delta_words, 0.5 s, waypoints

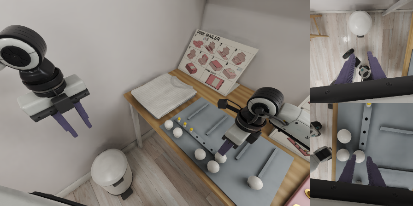R 272 495 226, 0 100 -1, 78 0 62, 30. L -236 362 233, 0 100 0, 69 0 72, 36. Base. Camera 586, 0 73 69, 100 0 0

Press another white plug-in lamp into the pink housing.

R left 98 down 15 away 119 tipaway 0 L right 0 tipaway 0 B500500500
